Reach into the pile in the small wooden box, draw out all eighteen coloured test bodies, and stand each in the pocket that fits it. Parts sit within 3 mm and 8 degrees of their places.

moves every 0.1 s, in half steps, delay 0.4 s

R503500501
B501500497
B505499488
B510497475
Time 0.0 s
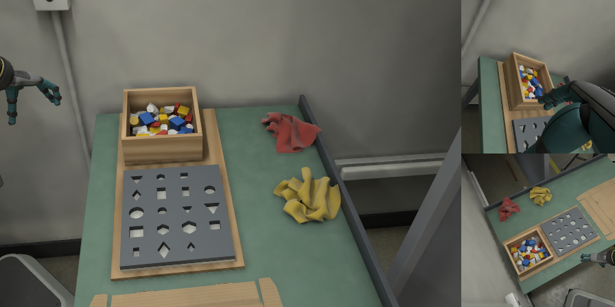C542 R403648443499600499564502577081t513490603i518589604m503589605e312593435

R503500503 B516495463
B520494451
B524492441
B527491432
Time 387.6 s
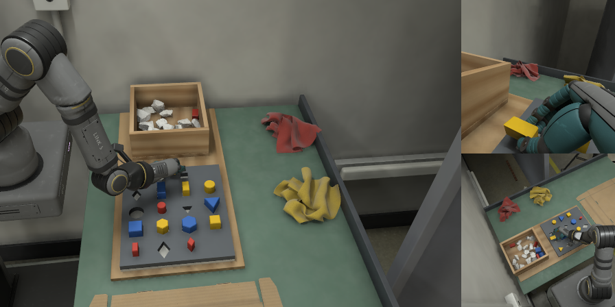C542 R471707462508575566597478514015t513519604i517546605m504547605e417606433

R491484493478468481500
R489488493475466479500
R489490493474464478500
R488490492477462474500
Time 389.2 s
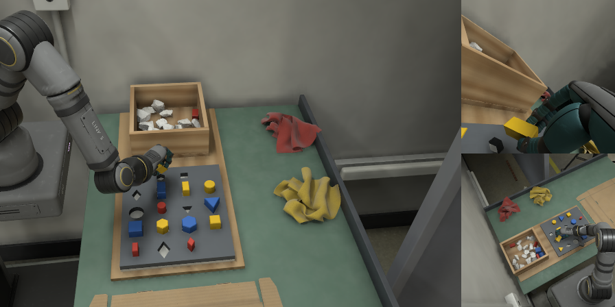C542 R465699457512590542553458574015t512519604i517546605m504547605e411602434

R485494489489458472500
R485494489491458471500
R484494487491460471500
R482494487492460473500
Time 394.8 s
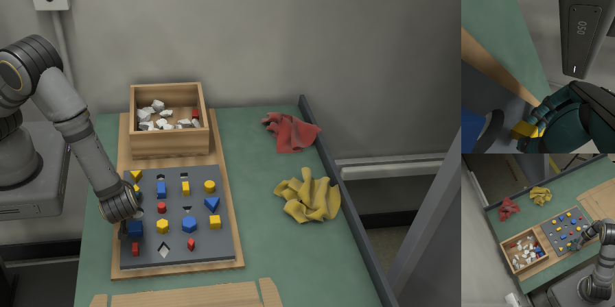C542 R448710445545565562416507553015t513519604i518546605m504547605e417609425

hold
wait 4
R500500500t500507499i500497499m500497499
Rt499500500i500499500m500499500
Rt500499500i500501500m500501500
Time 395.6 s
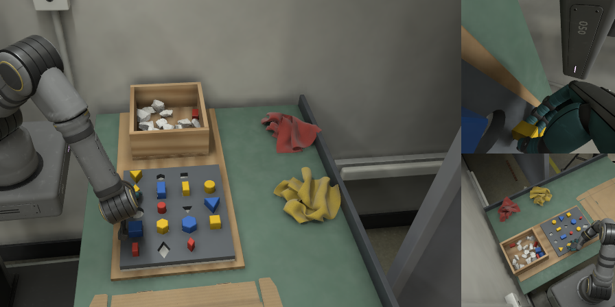C542 R448711445545565562416507553015t512519604i518546605m504547605e417609425

Rt500499500i500502500m500502500
Rt500498500i500503500m500503500
Rt500498500i500503500m500503500
Rt500493500i500513500m500512500
Rt500492500i500516500m500512500
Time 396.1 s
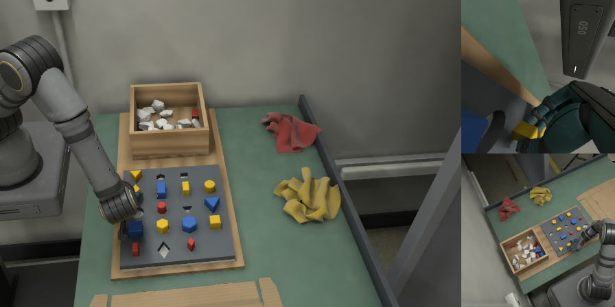C542 R448711445545565562416507553018t512517605i518547605m503548606e417609425

Rt500495500m500513500
Rt501500500
Rt501503500
hold
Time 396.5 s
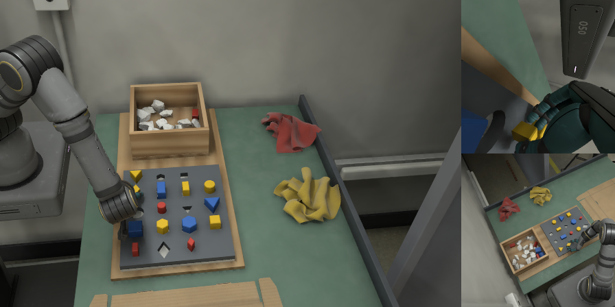C542 R448711445545565562416507553029t512513605i518555605m503555606e417609425

Rt500502500
hold
hold
R500490500
R501478502
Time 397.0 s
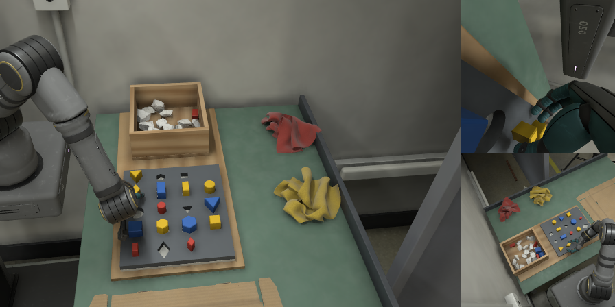C542 R448711445545565562416507553040t513513605i518565605m503565606e417609425

R504464505502500499500
R509456514504502499500
R526456535510508498500
R545460558518512496500
R564464579521516494500
R577464591522520492500
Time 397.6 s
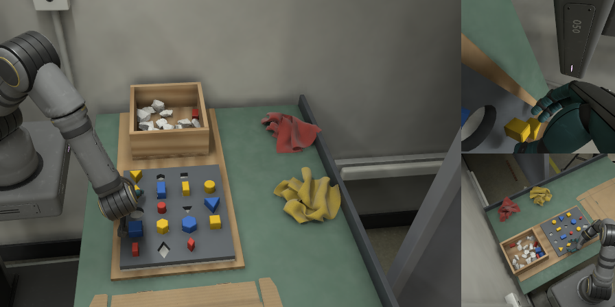C542 R448707445545564562416507553040t513513605i518565605m503565606e416608426

R579458596522522492500
R573454598521522492500
R570452602519522493500
R566452606516524492500
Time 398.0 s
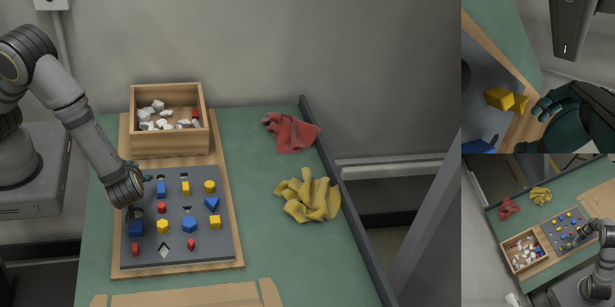C542 R455701454550558564419505559040t513513605i518565605m503565606e414606428

R561452610514526492500
R553452612511528494500
R548456615509530496500
R546462615506532498500
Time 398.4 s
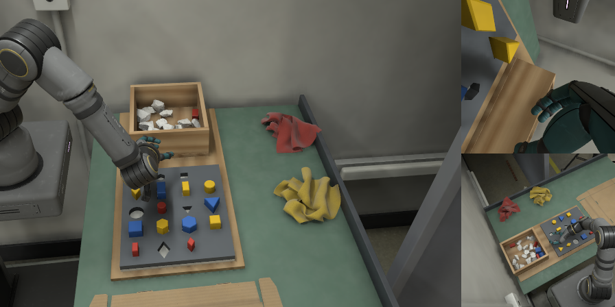C542 R467694469559550563427501568040t513513605i518565605m503565606e415605431

R542470617503536503500
R537480616498540507500
R530492613496542512500
R518504604494542517500
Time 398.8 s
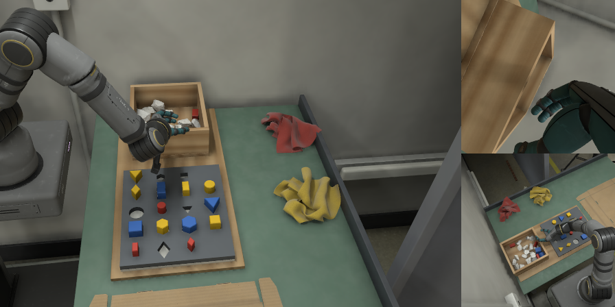C542 R476687486570544557437499578040t513513605i518565605m503565606e414603436

R505518599493542522500
R495528594492542524500
R488542588491542527500
R484554583492540531500
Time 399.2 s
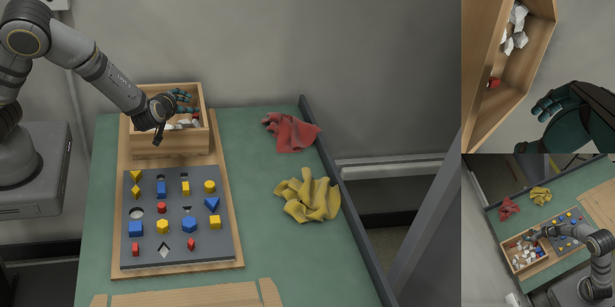C542 R482684504578547542454497589040t513513605i518565605m503565606e412601443

R482564577493538533500
R482566571495536532500
R481562558495532527500
R481552546496526523500
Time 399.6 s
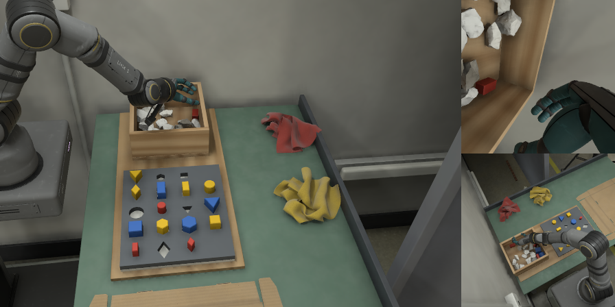C542 R482688517578558522475496597040t513513605i518565605m503565606e412601450

R487534528
R490518514499508509500
hold
hold
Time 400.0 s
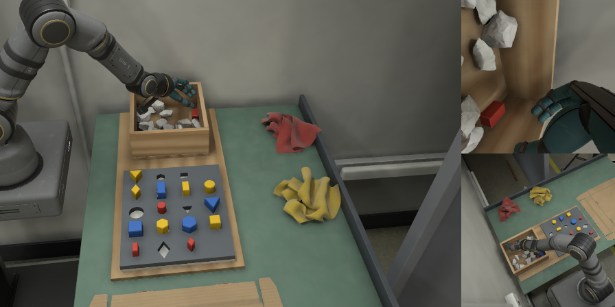C542 R479699528571570507495496600040t513513605i518565605m503565606e415604460

hold
hold
hold
hold
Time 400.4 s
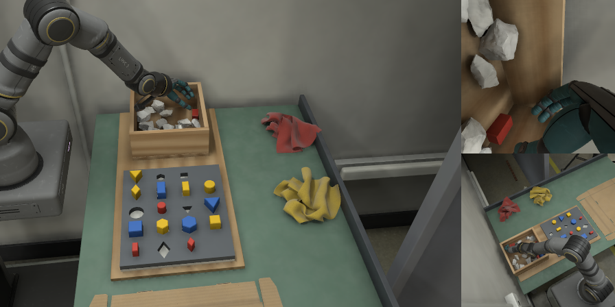C542 R478702530567574502500497600040t513513605i518565605m503565606e415606465

R503500497
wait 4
R506508498494494500500
R508520499489488500500
R513534501483482500500
R516540503483480500500
R514542503485484501500
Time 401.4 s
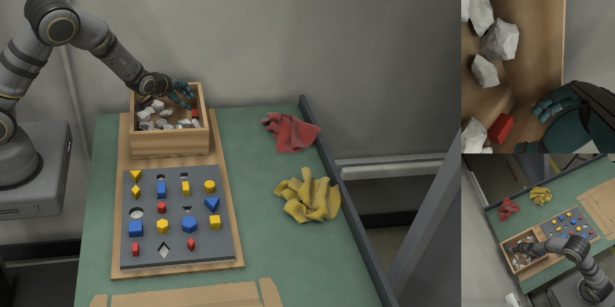C542 R478702530567574502500497600040t513513605i518565605m503565606e416606465

R513538501492490501500
R511532500m500501499
R509526501
hold
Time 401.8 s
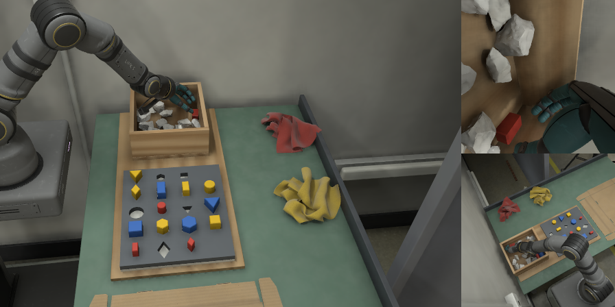C542 R479706530567574502492504600040t513513605i518565605m503565606e419609464

hold
Rt503499500
Rm500503501
Rt504499500m500504501
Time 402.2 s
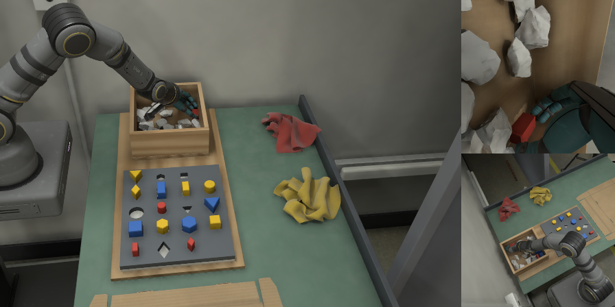C542 R481712530567574503488507599038t512514605i518565605m503564605e423613465

Rt505498500
Rt504501500i499498500m500501501
R501504502t503504500i499497500m500500501
Rt503509499i499494499m500498500
R501504502t503515498i500491498m500496499
R499502503t503509499i500494499m500498500
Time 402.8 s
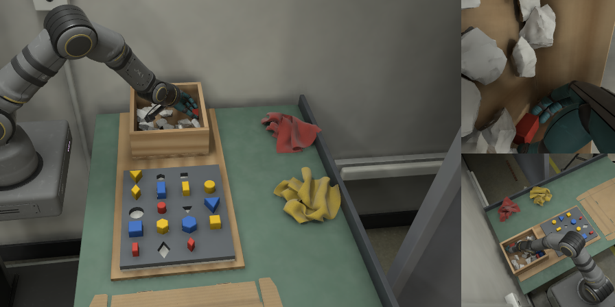C542 R481713530567574503488507599038t510514604i518565605m504564605e423614465

Rt502507499i500496499
Rt502505500i500497500
R500502500t502504500i500498500m500501500
Rt502503500i500499500
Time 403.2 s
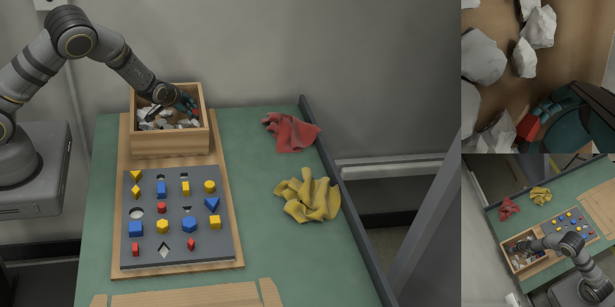C542 R481713531567574503488507599033t511517604i517562605m504562605e423614465

Rt501502500
hold
Rt501503500
Rt502508499i500496500m500499500
Rt502511498i500493499
Rt502511498m500498499
Rt502512498i500492499m500497499
hold
Rt501512498
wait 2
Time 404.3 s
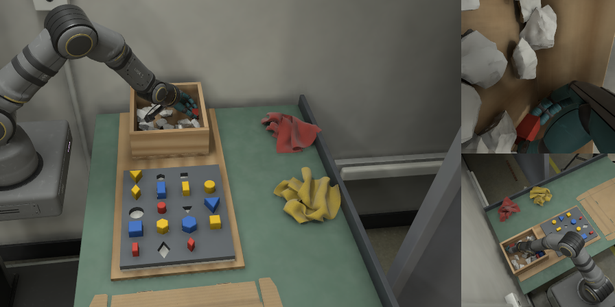C542 R481713531567574503488507599032t511517604i517561605m503560605e423614466

R499492498
R497482497
R493464494
R488446485501500497500
R484432468505498492500
R480424448511498485500
R484422423518496478500
R488424406521494475500
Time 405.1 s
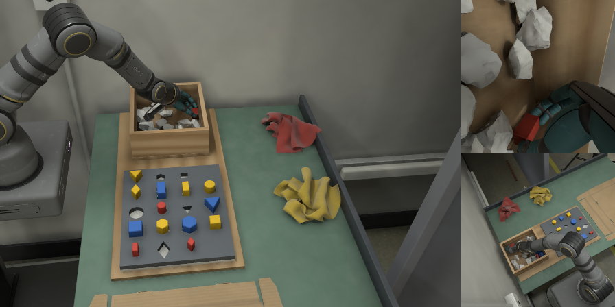C542 R481711531567575503488507599032t511517604i518562606m503561605e422612465

R491432392518492474500
R495440384517492477500
R500448382514494480500
R507456384511496485500
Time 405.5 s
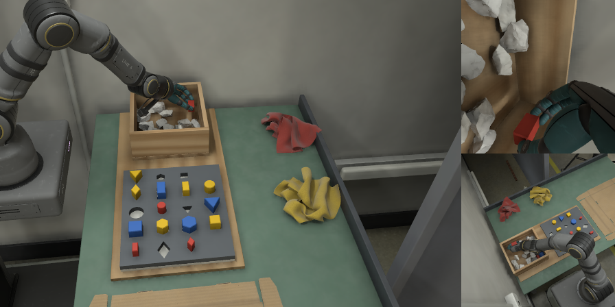C542 R478700525571570507487504599031t511517604i518562606m503561605e416605458

R516468383507500491500
R525484384501506497500
R533504385496512506500
R543524388492516514500
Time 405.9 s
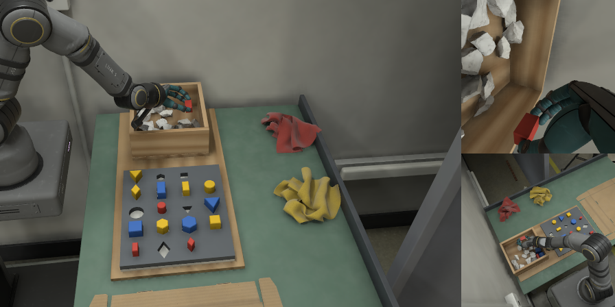C542 R477690508579559515484496599031t510518604i518562606m503560605e408598449

R552546395490520523500e530520465
R558562403487522528500
R559574414484524532500
R556578423482524530500
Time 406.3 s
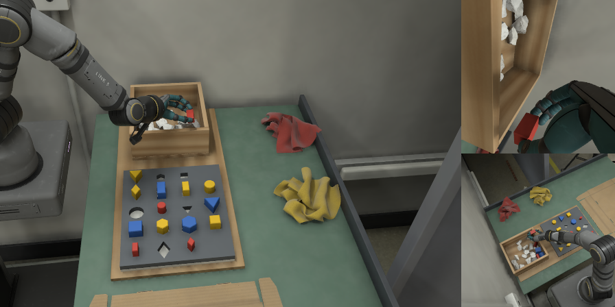C542 R481686490581556516485494599031t510518604i518562606m503560605e404596444

R545574443484518525500
R530568461489514517500
R515554477493508511500
R504542488
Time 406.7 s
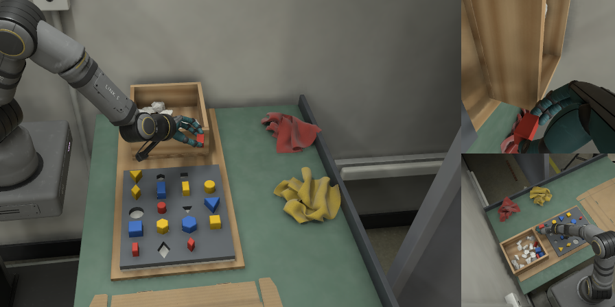C542 R488695475574567504496499600031t510518604i518562606m503560605e409600439

R500526494
hold
hold
hold
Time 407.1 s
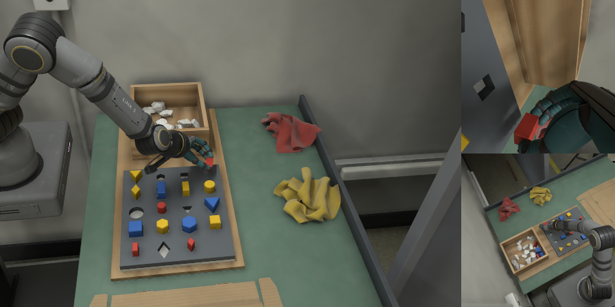C542 R494705467567574493504506600031t510518604i518562606m503560605e417605437

hold
hold
hold
R498500501
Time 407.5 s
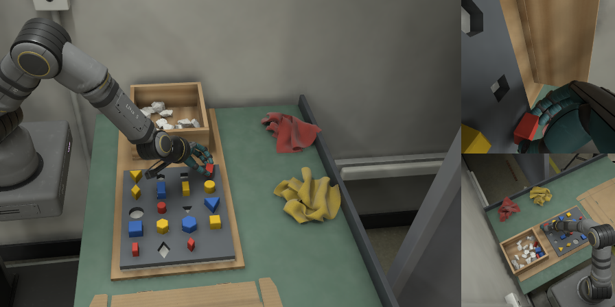C542 R494709466565575492505507600031t510518604i518562606m503560605e419607436

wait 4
R497502499506502493500
R496506500510504488500
R493508498514506482500
R494508496514506480500
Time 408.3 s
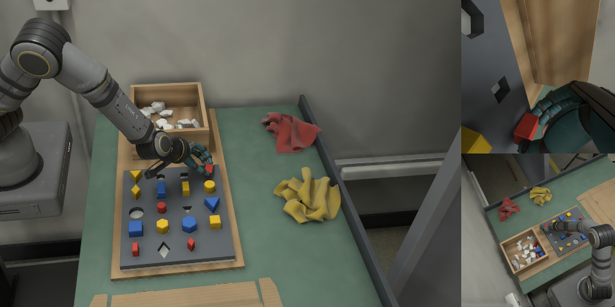C542 R494709466565575492505507600031t510518604i518562606m503560605e419607436

R496506495
hold
hold
hold
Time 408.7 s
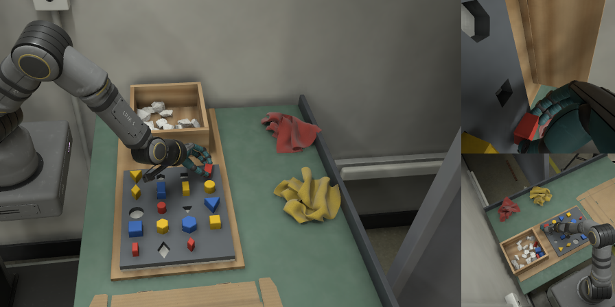C542 R493710466569572494507501600031t510518604i518562606m503560605e419608435

hold
Rt501508499i499494499m501499500
Rt500503500i500498500
Rt500499500i500501500m500501500
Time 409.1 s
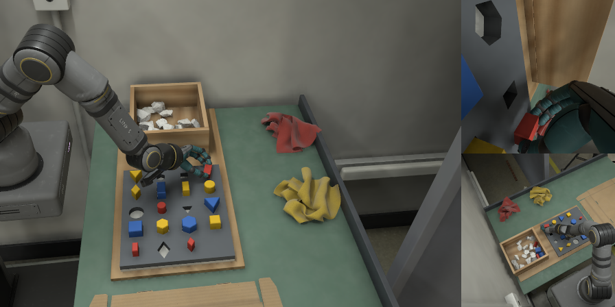C542 R493710466573568495508498600031t510518604i518562606m503560605e420609434

Rt500499500i500501500
Rt500498500i500502500m499502500
Rt501498500i500502500m500503500
Rt501494500i500505500m500507500
Rt502493500i500506500m500508500
Rt502495500m500505500
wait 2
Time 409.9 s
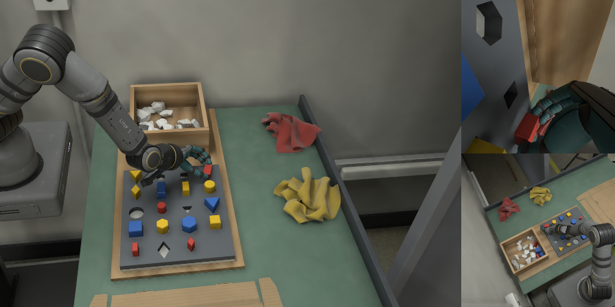C542 R493711466573568495508498600036t510515604i518565606m503563605e420609434

hold
R502498499508508505500t501500500m500501500
R502494499516516513500
R504492499524522519500
R504490499528524524500
R506490500531526525500
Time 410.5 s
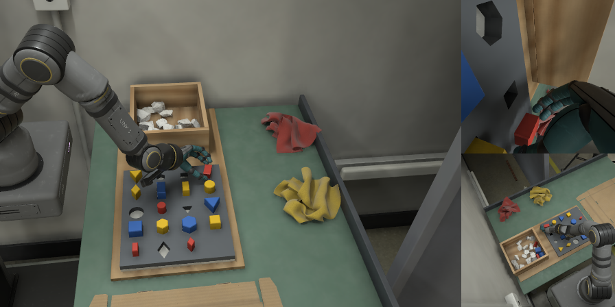C542 R493711466573568495508498600047t512509605i518570606m503569605e420609434

R506490500531526525500
R506490498531528525500
R504490499531526525500
R503492497531526525500
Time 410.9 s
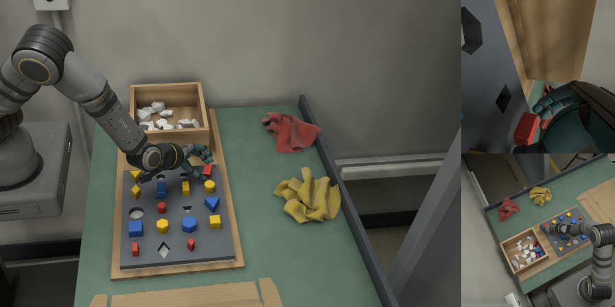C542 R493710466567574496518489598048t513509604i518570606m503570605e420609433

R503492497529526525500
R503494497529526525500
R503494497529528525500
R504496494531528525500
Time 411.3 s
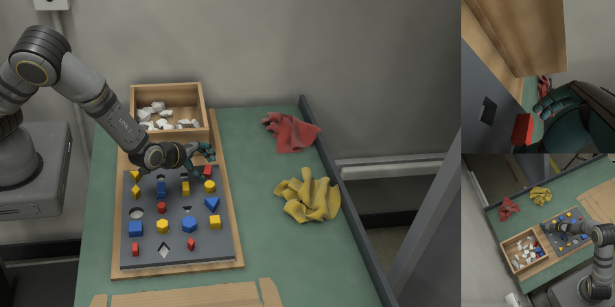C542 R493709466557582499532479592048t513509604i518570606m503570605e419609432

R505496496531528525500
R505496496531526525500
R505498496531526525500
R503498497531526525500
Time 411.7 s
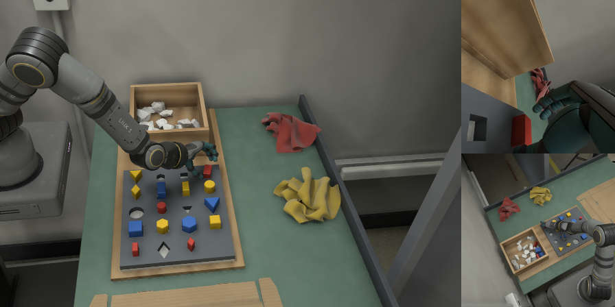C542 R493708466544589506550470581048t513509604i518570606m503570605e419609430

R503498497529526525500
R503498497529526525500
R505500496529526525500
R506500493531526525500
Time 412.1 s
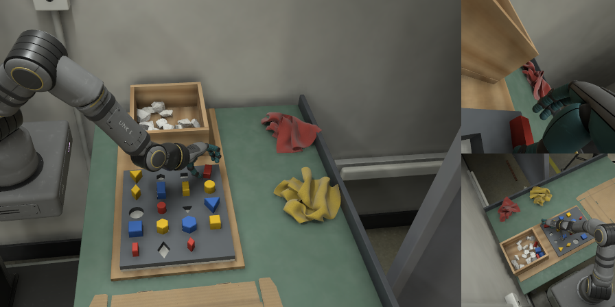C542 R493708466534593516565465567048t513509604i518570606m503570605e418609428

R507500495530526523500
R504502494530526523500
R504502494531526525500
R504504494531526525500
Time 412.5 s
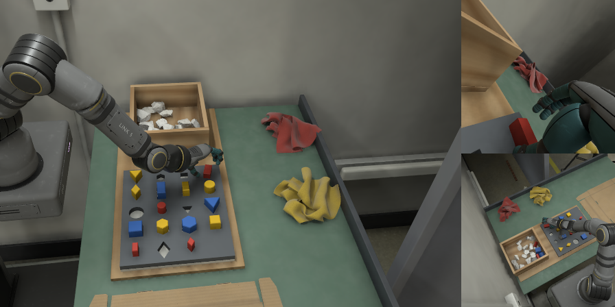C542 R493707466524594526578466552048t513509604i518570606m503570605e418610426

R505504492529528525500
R503504492529528525500
R503502492529528525500
R502506493531526525500
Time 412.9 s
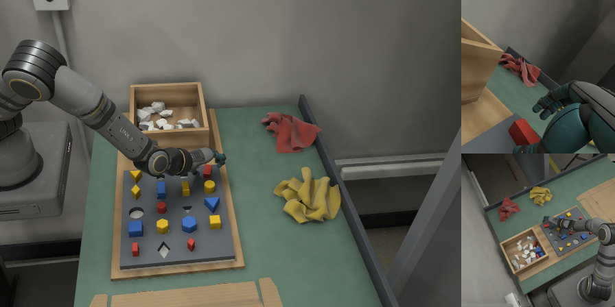C542 R494707465516591538589469535048t513509604i518570606m503570605e419611424

R502508495531526525500
R503508497531526525500e501518474
R503506497531526525500
R502506495529526525500
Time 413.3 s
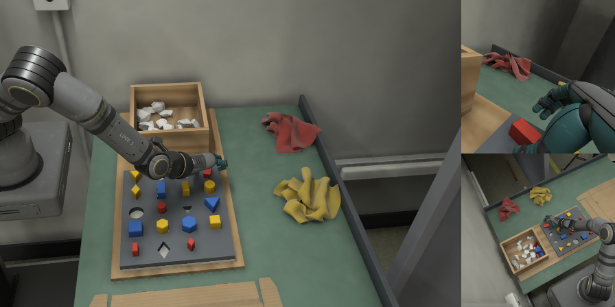C542 R494708465511586550596478517048t513509604i518570606m503570605e419613421

R502504495527524522500
R502504495519518516500
hold
hold
